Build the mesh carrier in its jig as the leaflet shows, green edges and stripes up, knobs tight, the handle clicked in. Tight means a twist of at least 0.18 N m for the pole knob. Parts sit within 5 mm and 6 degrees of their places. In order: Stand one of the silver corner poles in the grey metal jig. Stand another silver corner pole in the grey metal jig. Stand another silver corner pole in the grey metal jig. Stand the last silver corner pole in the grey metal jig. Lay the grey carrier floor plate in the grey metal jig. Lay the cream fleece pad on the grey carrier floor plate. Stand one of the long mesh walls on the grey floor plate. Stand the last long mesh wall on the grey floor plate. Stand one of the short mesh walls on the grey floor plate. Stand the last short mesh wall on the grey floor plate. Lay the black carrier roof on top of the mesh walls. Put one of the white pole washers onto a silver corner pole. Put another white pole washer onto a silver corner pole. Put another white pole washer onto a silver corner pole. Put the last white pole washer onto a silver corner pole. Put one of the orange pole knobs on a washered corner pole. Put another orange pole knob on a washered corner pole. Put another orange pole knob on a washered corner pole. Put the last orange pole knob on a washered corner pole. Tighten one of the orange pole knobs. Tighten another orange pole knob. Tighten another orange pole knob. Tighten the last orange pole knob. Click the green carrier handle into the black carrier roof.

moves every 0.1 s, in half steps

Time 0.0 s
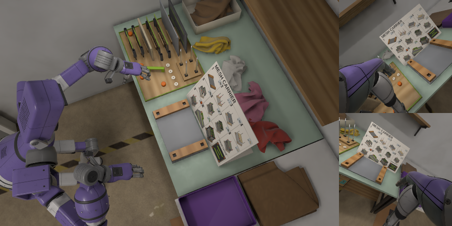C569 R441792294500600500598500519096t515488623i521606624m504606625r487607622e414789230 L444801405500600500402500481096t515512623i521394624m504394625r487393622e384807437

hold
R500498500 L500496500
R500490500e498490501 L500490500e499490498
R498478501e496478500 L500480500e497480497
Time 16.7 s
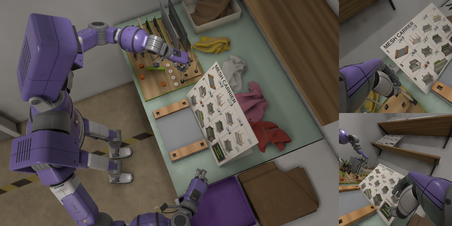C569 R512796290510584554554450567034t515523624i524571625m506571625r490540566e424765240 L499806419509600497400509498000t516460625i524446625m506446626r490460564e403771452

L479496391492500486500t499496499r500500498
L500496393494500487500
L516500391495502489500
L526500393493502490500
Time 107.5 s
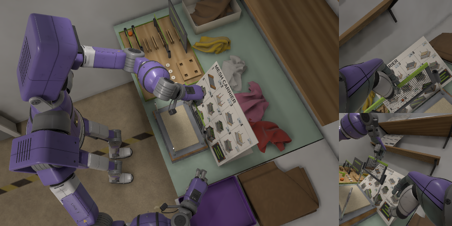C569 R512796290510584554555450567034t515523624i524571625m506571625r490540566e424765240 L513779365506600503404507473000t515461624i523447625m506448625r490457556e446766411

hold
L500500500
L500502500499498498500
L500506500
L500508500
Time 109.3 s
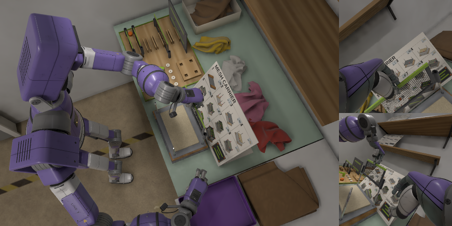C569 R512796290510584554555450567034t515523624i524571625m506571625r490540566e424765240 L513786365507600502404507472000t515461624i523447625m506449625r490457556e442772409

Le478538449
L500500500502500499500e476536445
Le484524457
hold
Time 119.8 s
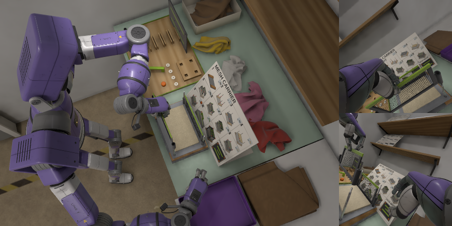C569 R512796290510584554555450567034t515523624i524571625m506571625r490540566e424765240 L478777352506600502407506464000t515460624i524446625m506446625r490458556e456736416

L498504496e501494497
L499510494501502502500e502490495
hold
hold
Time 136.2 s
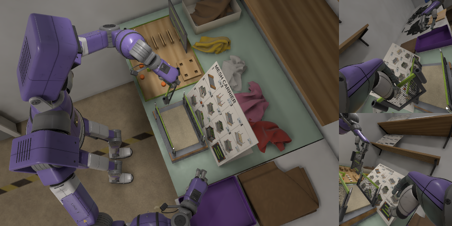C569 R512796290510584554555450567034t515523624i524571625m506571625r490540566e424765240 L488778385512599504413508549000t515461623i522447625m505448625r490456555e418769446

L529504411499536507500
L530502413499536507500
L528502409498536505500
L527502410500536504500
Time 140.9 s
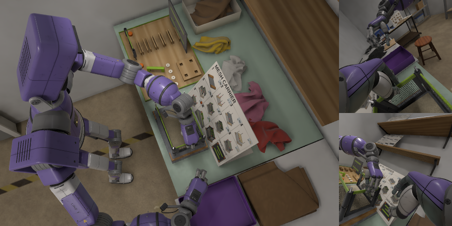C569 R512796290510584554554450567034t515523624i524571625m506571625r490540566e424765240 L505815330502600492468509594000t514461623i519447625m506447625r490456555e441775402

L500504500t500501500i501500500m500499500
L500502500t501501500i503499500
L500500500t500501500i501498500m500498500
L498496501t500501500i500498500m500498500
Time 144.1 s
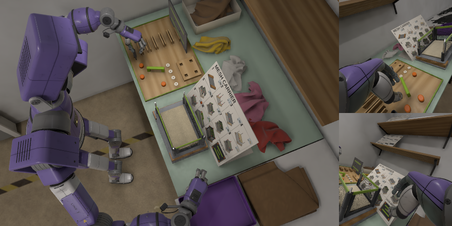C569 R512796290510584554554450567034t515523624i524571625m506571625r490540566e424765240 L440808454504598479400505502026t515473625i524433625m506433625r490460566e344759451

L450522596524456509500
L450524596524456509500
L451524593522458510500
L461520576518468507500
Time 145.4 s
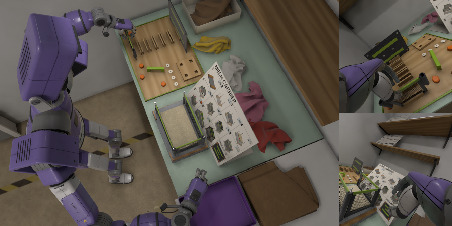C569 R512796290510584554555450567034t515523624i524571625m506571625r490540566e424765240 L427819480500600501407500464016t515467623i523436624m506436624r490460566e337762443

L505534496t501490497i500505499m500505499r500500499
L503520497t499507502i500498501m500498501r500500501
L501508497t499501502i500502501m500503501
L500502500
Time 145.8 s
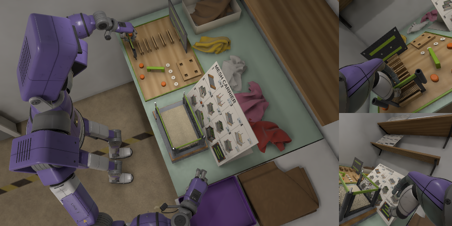C569 R512796290510584554554450567034t515523624i524571625m506571625r490540566e424765240 L428823479501600500407501464011t515465624i523438625m506439625r490460566e338764442

Lt500498501i500504501
L500500500t500494500i500506500m500505500
Lt500494500i500506500m500505500
Lt500494500i500507500m500505500
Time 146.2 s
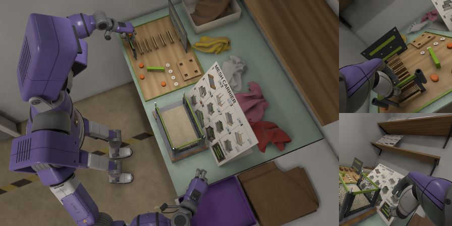C569 R512796290510584554555450567034t515523624i524571625m506571625r490540566e424765240 L428824479501600500407501464003t515462625i524444626m506444626r490460566e338764442

Lt501491497i499505498m500503498
L500498500t503474488i497512494m499511494r500500498
L500492500t506459476i495519489m499518489r500500497
L500470500t507457472i495522488m499520487
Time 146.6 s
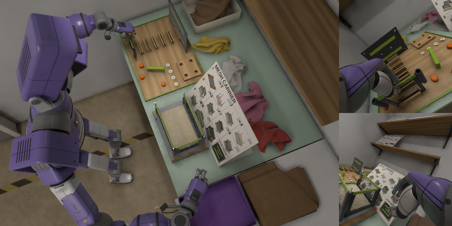C569 R512796290510584554555450567034t515523624i524571625m506571625r490540566e424765240 L428823479501600500407501464000t515459624i524445626m506445625r490460565e338764442

L501450497t507458473i494523488m499521487r500500497
L512440482502504499500r500500497
L525440463504508498500
L541454439507510497500r500500497
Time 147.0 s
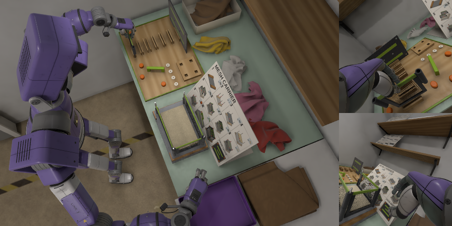C569 R512796290510584554554450567034t515523624i524571625m506571625r490540566e424765240 L431811475501600502406502467000t515458624i525446625m506445625r490460561e337761444

L551474421509514496500
L560480411510516493500
L558482412508516494500r500499498
L558480412508516494500
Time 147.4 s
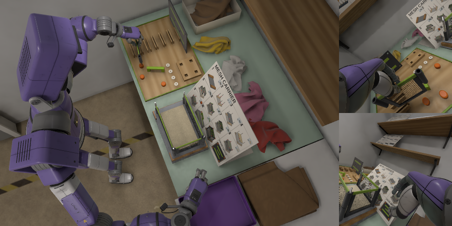C569 R512796290510584554555450567034t515523624i524571625m506571625r490540566e424765240 L441806460505600508403507476000t515458624i525446625m507445625r490460559e342765445

L560478413509516496500
L558476418507520497500r500499499
L558470418506526498500
L559466420503534501500
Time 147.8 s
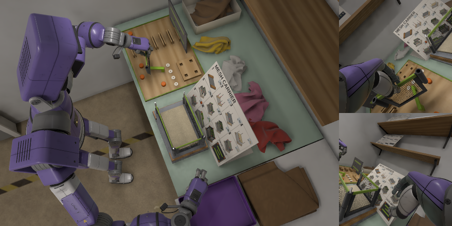C569 R512796290510584554555450567034t515523624i524571625m506571625r490540566e424765240 L456800439510599514401511493000t515458624i525446625m507445625r490458557e356768451

L562460421501540506500r500499499
L557458430498544510500
L550456439496546511500
L548454444494546511500e595464524
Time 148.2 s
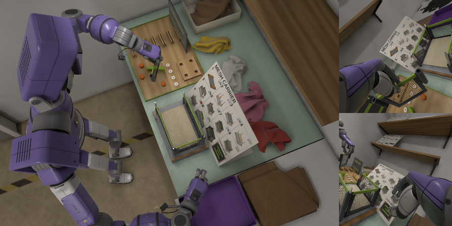C569 R512796290510584554555450567034t515523624i524571625m506571625r490540566e424765240 L468791424508599512403505524000t515458624i525446625m507445625r490457556e378759462

L545454448492546512500e594486505
L543460444492546512500
L541466439493548509500
L534474437494548507500
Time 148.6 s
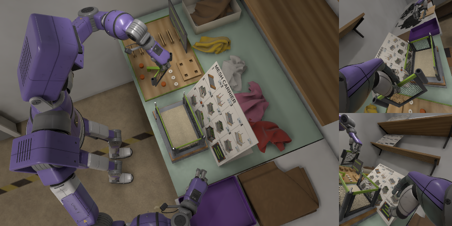C569 R512796290510584554554450568034t515523624i524571625m506571625r490540566e424765240 L477783411502600506417498555000t515458624i525446625m507445625r490457556e399759461

L527482436493548505500
L523494433495548504500
L521502432496548502500
L516508432494546501500
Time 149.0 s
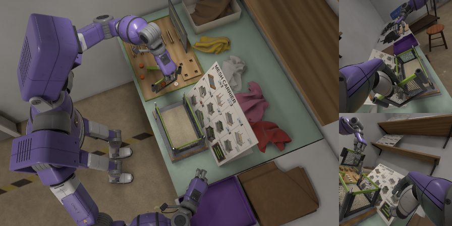C569 R512796290510584554555450567034t515523624i524571625m506571625r490540566e424765240 L482781397500600503442498582000t515458624i525446625m507445625r490457556e414763453

L512514436493542499500
L508528453492530497500
L506540473490518498500
L503544488490508498500
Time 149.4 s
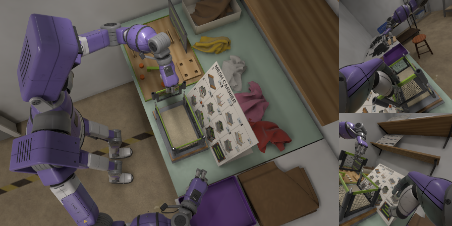C569 R512796290510584554555450567034t515523624i524571625m506571625r490540566e424765240 L484787386501600497464503593000t515458624i525446625m507445625r490457556e420767446

L502536495492500497500
L501520497
L500508500499500498500
hold
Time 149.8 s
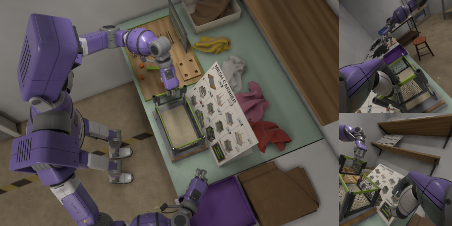C569 R512796290510584554554450567034t515523624i524571625m506571625r490540566e424765240 L485792385503600493464507593000t515458624i525446625m507445625r490457556e417770446

hold
L497504503501496497500
L493510505503494497500
hold
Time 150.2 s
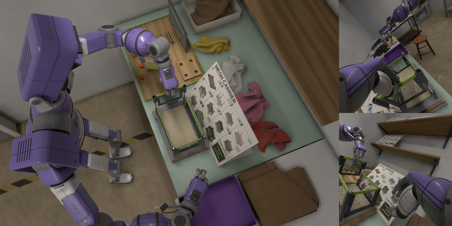C569 R512796290510584554555450567034t515523624i524571625m506571625r490540566e424765240 L484793386504600495462507592000t515458624i525446625m507445625r490457556e416770447

L498502501502498499500
Lt508459474i493524488
hold
hold
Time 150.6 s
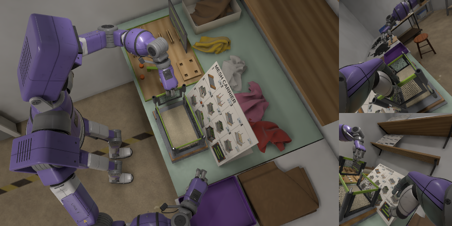C569 R512796290510584554555450567034t515523624i524571625m506571625r490540566e424765240 L484794386505600496461506592000t515458624i524445626m507445625r490457556e415770447

L500502500
L500506500
L500508500
L500506500
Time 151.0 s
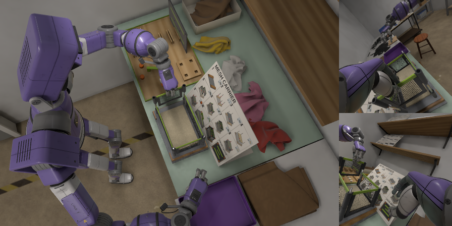C569 R512796290510584554555450567034t515523624i524571625m506571625r490540566e424765240 L484795386505600495461506592000t515458624i524445626m507445625r490457556e415771447

L499508498
L499512498
L500514500
L500518500
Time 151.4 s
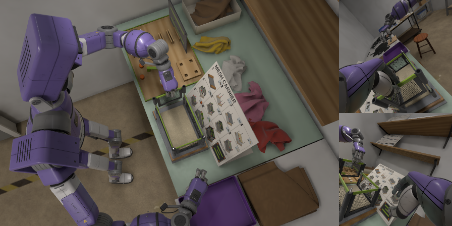C569 R512796290510584554555450567034t515523624i524571625m506571625r490540566e424765240 L484797386505600496461506592000t515458624i524445626m507445625r490457556e414771446

L500522500
L500522500
L500514500
hold
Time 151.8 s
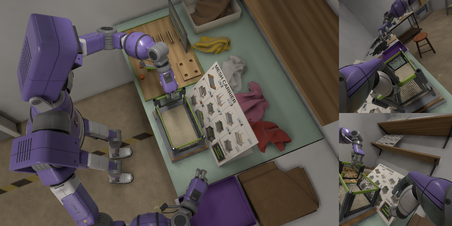C569 R512796290510584554555450567034t515523624i524571625m506571625r490540566e424765240 L484801386505600495461506592000t515458624i524445626m507445625r490457556e413773446

hold
L500522500
L500544500
L498554501
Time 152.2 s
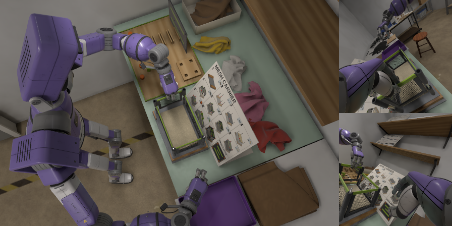C569 R512796290510584554555450567034t515523624i524571625m506571625r490540566e424765240 L484806386505600495461506592000t515458624i524445626m507445625r490457556e412774445

L498552501
L500538500
L500526500t505467483i495519491m498516491
L500514500t502488496i498507498m499506498
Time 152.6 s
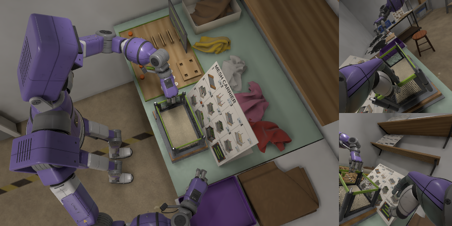C569 R512796290510584554554450567034t515523624i524571625m506571625r490540566e424765240 L484815386505600495461506592000t516459624i525446626m507445625r490457556e410777444

L500506500t500501500i500499500m499500500
Li499498500m498499500
Lt500501499i500498499m500498499
L503496501t500501499i500498499m500498499
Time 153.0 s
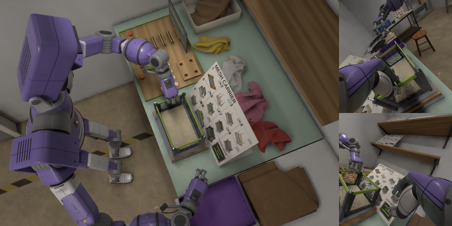C569 R512796290510584554555450567034t515523624i524571625m506571625r490540566e424765240 L484815386505600495461506592003t516461625i525443626m507443625r490457556e410777444

L503486501t500506500i500495500m500494500r500501502
L501462502t500513500i499490500m499489500r500501505
L499442507500498500500t500505500i499497500m500496500r500503506
L501432523502490499500t500506500i499494500m500494500r500502506
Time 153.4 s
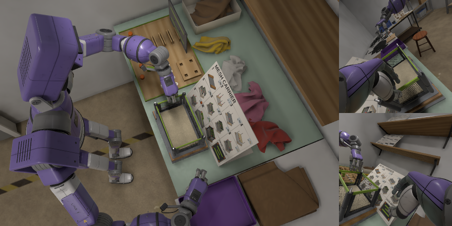C569 R512796290510584554554450567034t515523624i524571625m506571625r490540566e424765240 L484808387505600495461506592020t515470624i524436625m506434625r490459560e411774445

L505434546504482498500t500505500i500495500m500495500r500501505
L505458572504474498500m500496500r500500504
L505482592506468499500
L504498594508466499500
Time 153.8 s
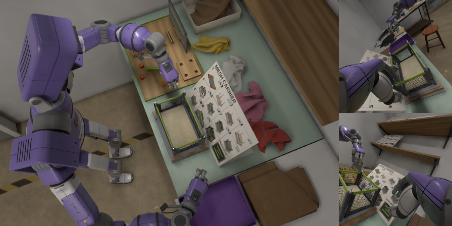C569 R512796290510584554554450567034t515523624i524571625m506571625r490540566e424765240 L485798401506600500445504583029t515475624i524431625m507431625r490460565e406768453

L504498596510462498500
L508500595508462499500e464480522
L511500600508464499500
L511498600510464498500
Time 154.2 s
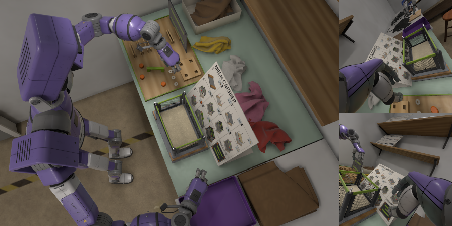C569 R512796290510584554554450567034t515523624i524571625m506571625r490540566e424765240 L487798423506599508424500565029t515475624i524431625m507431625r490460566e398763459

L509498596510464498500
L509500596510462498500
L509504596510462498500
L509504596510464498500
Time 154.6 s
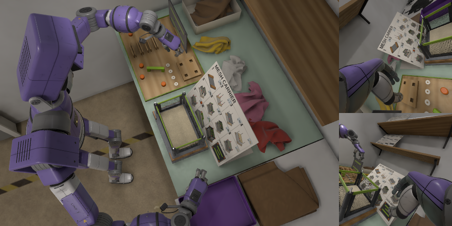C569 R512796290510584554555450567034t515523624i524571625m506571625r490540566e424765240 L488798445504599516409497541029t515475624i524431625m507431625r490460566e393758462

L509502596508464499500
L509500596508464499500
L511498596510464498500
L510498594510464498500
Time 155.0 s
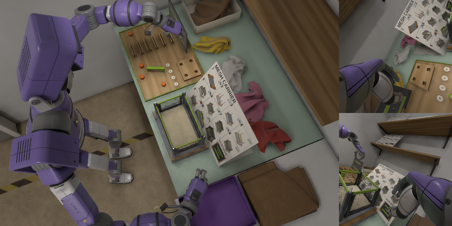C569 R512796290510584554554450567034t515523624i524571625m506571625r490540566e424765240 L490798466500597523401497515029t515475624i524431625m507431625r490460566e393757463

L510500598510462498500
L511500596510464498500
L512500597510464498500
L512502593510464498500
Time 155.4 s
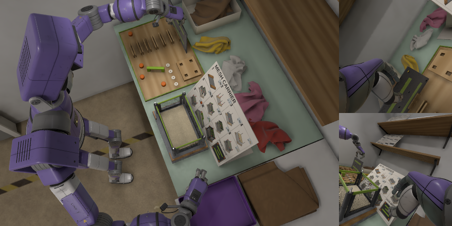C569 R512796290510584554555450567034t515523624i524571625m506571625r490540566e424765240 L492798488494596528401498486029t515475624i524431625m507431625r490460566e398757462

L510502589510464498500
L508500573508472499500
L504500555506480499500
L502500530504488500500
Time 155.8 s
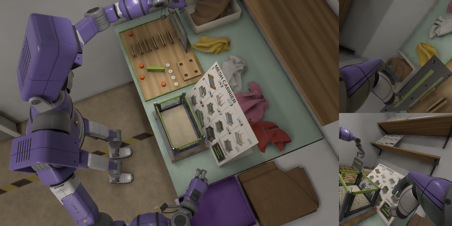C569 R512796290510584554555450567034t515523624i524571625m506571625r490540566e424765240 L493798504488594531406500465029t515475624i524431625m507431625r490460566e405757460

hold
L502500499502500499500
hold
L502504499t500497500i500503500m500502500
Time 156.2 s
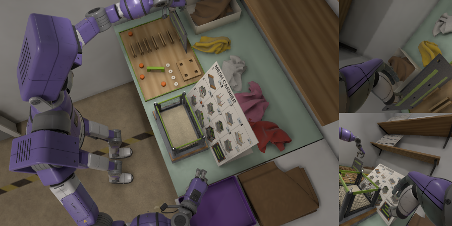C569 R512796290510584554555450567034t515523624i524571625m506571625r490540566e424765240 L493798505488594532407500463029t515475624i524431625m507431625r490460566e406757459

L504524498t500495500i500505500m500504500
L506546498502502499500i500505500m500504500
L506554499t500496500i500504500m500504500
L506550499t500496499m500502499
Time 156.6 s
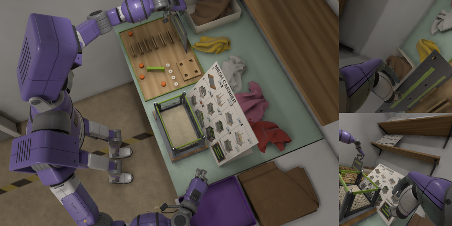C569 R512796290510584554555450567034t515523624i524571625m506571625r490540566e424765240 L494806505488594532407501464020t516470624i524436625m507435625r490460566e407760458

L504530498t501483494i499509497m499508497r500500498
L501510497t499497500i500505500m500504500r500500501
Lr500500501
Lt499510503i500496501m500501502
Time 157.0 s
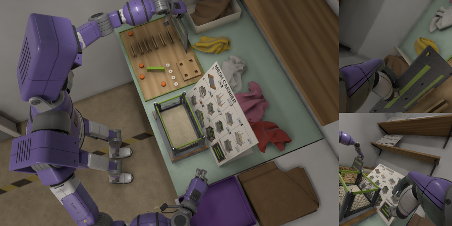C569 R512796290510584554554450567034t515523624i524571625m506571625r490540566e424765240 L495810505488594532407501464008t515464623i524442625m506440624r490460566e408762456

Lm500503501
Lm500504500
Lm500505500
Li500499500m500505500
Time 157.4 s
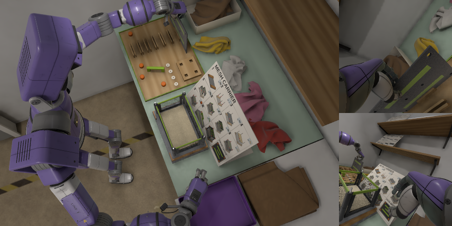C569 R512796290510584554555450567034t515523624i524571625m506571625r490540566e424765240 L495810505488594532407501464014t515470624i523438625m506444625r490460566e408762456

L500496500m500505500
L500490500t501492498i500502499m500503498r500500499
L501470502t503475491i498511496m499509494r500500497
L500450500502502499500t500496500i500503500m500502500r499500500
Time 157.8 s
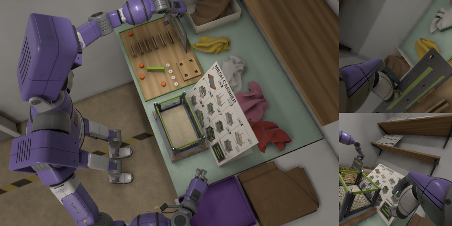C569 R512796290510584554555450567034t515523624i524571625m506571625r490540566e424765240 L495807505488594532407501464005t516464623i523441624m506448624r490460565e408761457

L499438483507508501500t499505501m500498501r500500501
L499442461513514505500t499507502i501497503
L499458433524524509500i501501501
L501480410531532515500i500504500
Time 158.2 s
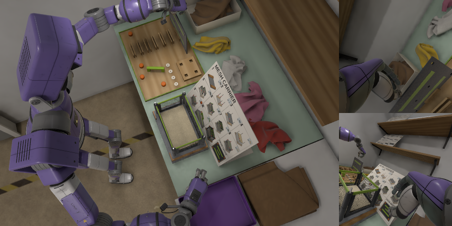C569 R512796290510584554554450567034t515523624i524571625m506571625r490540566e424765240 L495795497490589544403501475010t515469624i524442626m506446625r490460566e403758460

L499490398535538515500i500505500
L499490396537540515500i500505500
L497490397535538515500i500505500
L499488396535538515500t501485496i499505497m499506497r500500499
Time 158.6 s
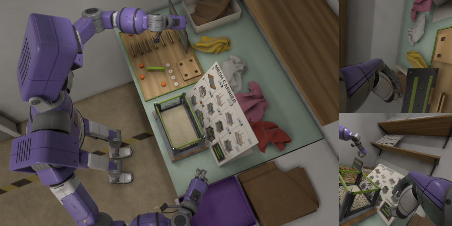C569 R512796290510584554554450567034t515523624i524571625m506571625r490540566e424765240 L495792476497573568400493503008t515470625i524447626m506446625r490460566e400759460

L499488396535538515500t504469488i497512494m499514493r500500497
L499488396537538515500t500495500i500500501m500503500r500501500
L497486392537538515500t500502502i501499502r500500501
L497486392537538515500t499502502m499498502
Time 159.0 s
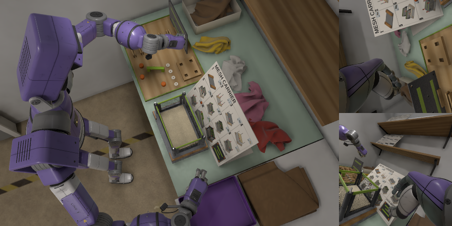C569 R512796290510584554555450567034t515523624i524571625m506571625r490540566e424765240 L495788453513552585406478528000t516461623i524449626m507451624r490460565e404763457

L496488395537538515500t499498501
L496490395537540515500t500496501
L494494396535538515500t500495498i499503499m500502499
L492496397537538515500t502478490i497511495m499510494r500500498e539516470
